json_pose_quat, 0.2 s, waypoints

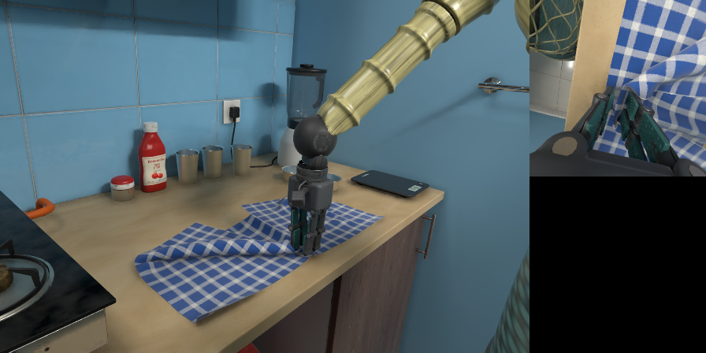R 583 -216 847, 0 0 -100, 100 -1 0, 22. Camera 177 389 1233, 63 -71 -32, -74 -67 5
{"arm": {"position": [0.583, -0.216, 0.847], "rotation": [0.002, -0.710, -0.704, 0.001], "gripper": 0.022}}

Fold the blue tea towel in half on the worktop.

{"arm": {"position": [0.581, -0.215, 0.874]}}
